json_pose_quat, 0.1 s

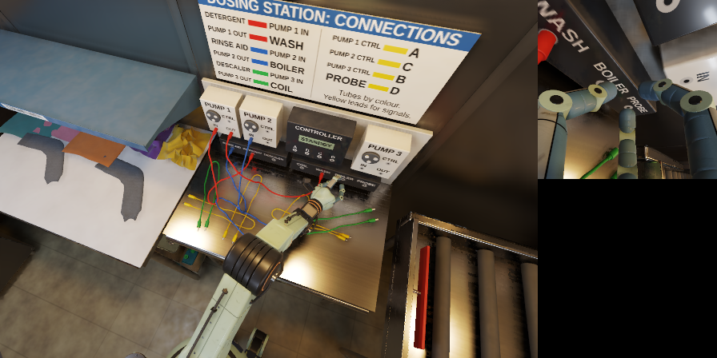R 728 -196 1023, 92 -33 -22, -15 -81 57, 26, tips 0 -21 146, 18 10 146, -18 10 147. Base. Camera 199 -141 1909, 44 20 -88, 38 -93 -2
{"arm": {"position": [0.728, -0.196, 1.023], "rotation": [0.292, 0.774, 0.108, 0.551], "gripper": 0.026, "thumb": [0.000, -0.021, 0.146], "index": [0.018, 0.010, 0.146], "middle": [-0.018, 0.010, 0.147]}, "base": [0.000, 0.000, 0.000]}

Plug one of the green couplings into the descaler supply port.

{"arm": {"position": [0.722, -0.219, 1.024], "rotation": [0.342, 0.787, 0.066, 0.509], "middle": [-0.018, 0.011, 0.147]}}
